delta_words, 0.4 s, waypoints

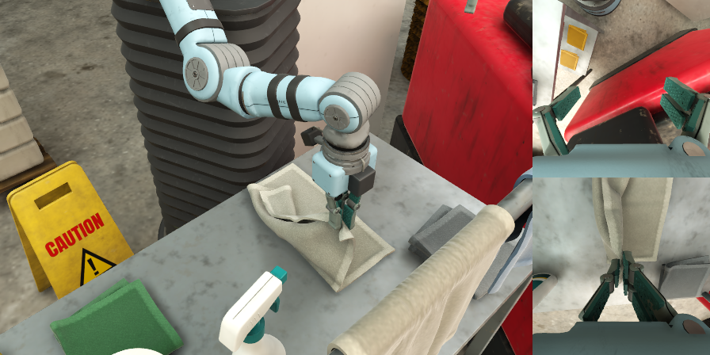R 112 580 499, 4 100 4, 81 -6 59, 4. L 451 451 1013, 0 100 0, 42 0 91, 120. Camera 714, -1 70 71, 100 1 0

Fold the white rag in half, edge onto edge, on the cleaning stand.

R right 45 down 46 away 33 tipaway 1 tipright 2 close 4 L up 1
